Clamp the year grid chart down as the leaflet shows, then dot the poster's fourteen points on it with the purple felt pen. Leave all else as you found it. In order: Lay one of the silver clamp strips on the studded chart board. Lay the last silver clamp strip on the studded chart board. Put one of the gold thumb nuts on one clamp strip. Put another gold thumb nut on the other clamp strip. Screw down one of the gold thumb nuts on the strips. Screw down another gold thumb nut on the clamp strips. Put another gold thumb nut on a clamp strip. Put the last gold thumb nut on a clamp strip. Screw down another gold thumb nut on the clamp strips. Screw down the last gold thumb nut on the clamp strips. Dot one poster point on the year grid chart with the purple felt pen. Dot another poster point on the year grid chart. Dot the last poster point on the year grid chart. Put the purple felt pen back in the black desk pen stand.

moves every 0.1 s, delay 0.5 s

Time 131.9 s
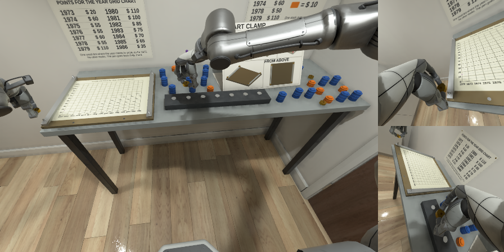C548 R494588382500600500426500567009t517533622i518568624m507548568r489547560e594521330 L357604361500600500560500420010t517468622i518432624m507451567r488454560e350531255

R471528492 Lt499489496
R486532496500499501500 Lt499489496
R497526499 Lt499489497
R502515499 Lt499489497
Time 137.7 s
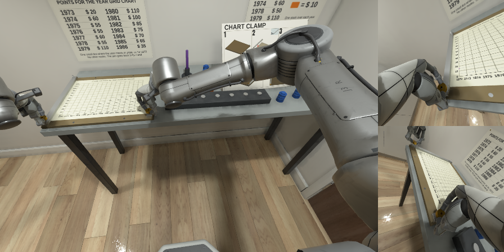C548 R458615374499600500421500562009t517533621i518567623m507548569r489546561e564542341 L356615361500600500560500420008t517467621i523433624m507451568r488454561e350536257

Rt499496500i499505500m500499502r500499502 Lt499505499i498495499m500501502r500501502
Rt499495500m500499506r500497506 Lt499504500i498494499m500501506r500501505
Rt499496500m500499509r500497507 Lt500502501i499496500m500500507r501503507
Rt500499500m500499508r500497507 Li500499501m500500507r501502507
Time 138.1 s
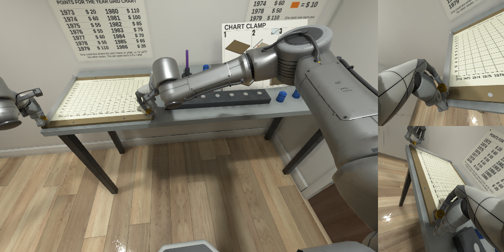C548 R458615374499600500421500562013t516530623i518570624m507548568r489547560e564542341 L357615361500600500560500420012t516469622i519430624m507451567r489454560e350536257

R500500498m499500506r500499505 L501499500i500501501m500500506r500501506
R499502497t500501500r500500504 L502501501500500501500i500501500m500501505r500500504
R497502494500500499500m500501502 L499501498
R495500491 L495500493m500500502r500500501
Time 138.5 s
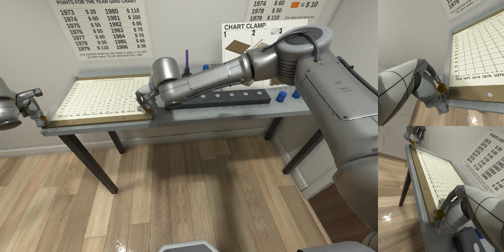C548 R458615375499600500421500562018t516526622i517574624m507547571r489545564e564542341 L357615361500600500560500420019t516474621i517425623m507453571r489455563e350536257

R498498486m500500501 L496499487m500500501r500500501
R506499482 L501498481
R512499491 L509498489
R514499506 L515498503
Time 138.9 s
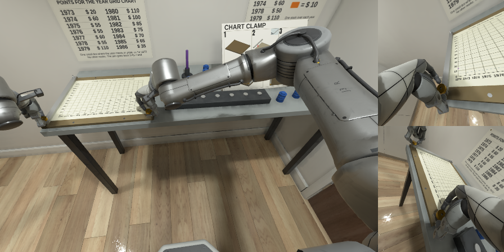C548 R458616374499600500421500562019t516526622i517575624m506547579r489544570e564542341 L357615361500600500560500420018t516473622i517425624m507453579r489456570e350536257

R514500517 L520500513
R518500521 L524499516i501505499e506504523
R508500523i499495499 L514499521i501509498
R488500523i500493498e475499502 L495497525i502510498
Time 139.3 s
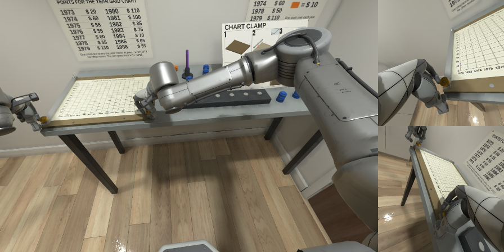C548 R458616368500600500421500562018t516526622i517575624m507547580r489544571e564543341 L356615356499600500560501420018t516473622i517425624m507453580r489456571e349536253

R476499511e470500502 L480498516i500503500
R479498493501500500500e481502501 L478500499500500500500i500499501
R485498482i500501500e491503500 L481499487
R484498478 L478498482e496496487
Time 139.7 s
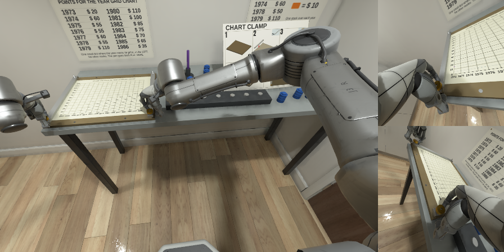C548 R464616375501600500421501561020t516526622i517578624m506547580r489544571e568542340 L363616361500600500560500420020t516473622i517421624m507453580r489456571e351537258

R494498477t502508499i500501501 L487499478t502492499
R513499476t502510499 L507500473t502492499
R526501487t501505499 L521500482t501497499
R523499505t500501500 L523496500t500501500
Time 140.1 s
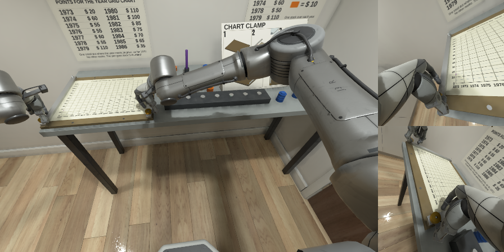C548 R456616377500600500421501561023t515521623i518573623m506547580r489544571e560541340 L356615365500600500560500420023t515479623i517426624m507453580r489456571e351538261

R517499516t500498500 L522498512t500501500
R517500520 L523500515i501505498
R507500521i499495498 L513499520i502509497
R488499522i500494498 L494497525i502510497
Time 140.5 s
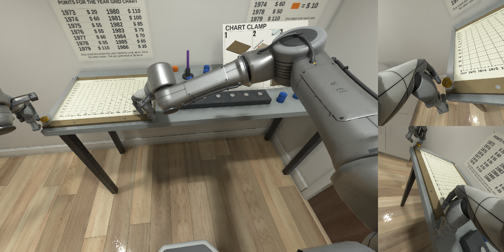C548 R458617369500600500421500561017t516528622i518575624m506547580r489544571e563543341 L355616356500600500560500420017t516472622i517425624m507453580r489456571e350536254

R476498511i500497499 L481498516i500503499
R479499493i500499500 L479500498i500499501
R485498483i500501500e488502500 L481498487i499498501e497495490
R484498478t501505500i500501501e487501500 L477498483
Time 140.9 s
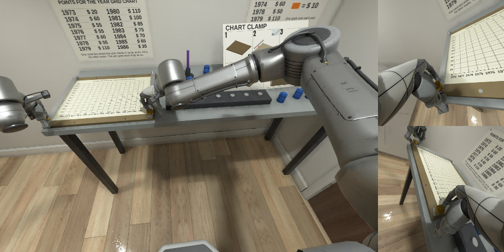C548 R464616375500600500421500561019t516527622i517578624m506547580r489544571e568542340 L363616361500600500560500420020t516473622i517421625m507453580r489456571e351537258

R494499477t502509499 L487499479t501493499
R514500476t502510499 L507500473t501492499
R525499488t501504499 L521498483t500497500
R523498504t500499500 L523497500t500500501
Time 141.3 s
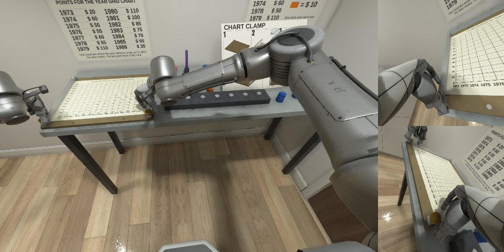C548 R456617377500600500421501561024t515521623i517574623m506547580r489544571e560542341 L356616365500600500560500420022t515478623i518426623m507453580r489456571e350538261

R517499515 L521499511t500501500e504502518
R517501520i499498499 L522500514i501505499
R507501522i499494498 L513500519i501509498
R488500522i500493498 L495499525i502510498
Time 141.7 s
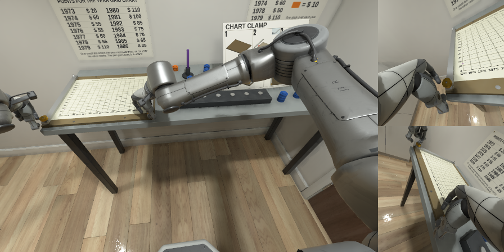C548 R458616369500600500421500562017t516528622i517575624m506547580r489544571e563542341 L355615356500600500560500420017t516473622i517425623m507453580r489456571e350535254

R476498510i500497499 L481498517i501504499
R479499493i500500501 L478500499i500499500
R485498483i500501500 L480498487
R484498478e487501500 L477498483
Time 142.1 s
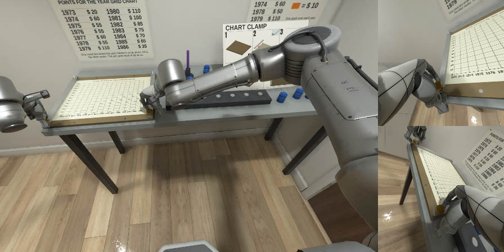C548 R464616375500600500421500561019t516527622i517578624m506547580r489544571e568541340 L362616361500600500560500420020t516473622i517421625m507453580r489456571e351536258

R494499477t502508499 L487499479t501492499e496493484
R513499476t502510499 L507500473t502491499
R525499488t501504499 L521498482t501497500
R524499504t500500501 L524497499t500501500
